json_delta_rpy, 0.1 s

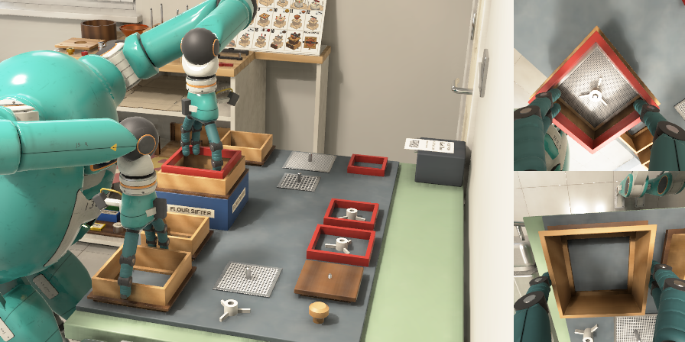R 372 -319 50, 0 0 -100, 0 100 0, 126, tips 0 -73 146, 12 73 146, -12 74 146. L 378 2 132, 1 3 -100, 69 -72 -1, 107, tips 0 59 147, 12 -64 149, -12 -65 147. Base. Camera 832 -1354 688, -23 90 -38, 97 25 1

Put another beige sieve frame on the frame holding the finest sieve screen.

{"right": {"thumb": {"thumb_x": 0.0, "thumb_y": -1.3, "thumb_z": -0.9}, "index": {"index_x": 0.0, "index_y": 1.0, "index_z": -0.3}, "middle": {"middle_x": 0.0, "middle_y": 1.2, "middle_z": -0.4}}, "left": {"position": {"x": -0.1, "y": -0.1, "z": -6.3}, "grip": 1.00}}
